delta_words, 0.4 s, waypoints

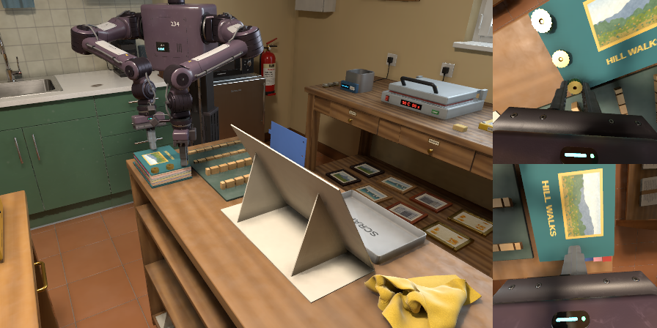R -349 534 1271, 8 98 -15, -86 -1 -51, 0. L -212 534 1144, 0 100 0, -4 0 100, 25. Base. Camera 603, 0 43 90, 100 0 0

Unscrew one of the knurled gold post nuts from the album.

R right 0 open 1 L left 2 ccw 54 close 5 B500500500
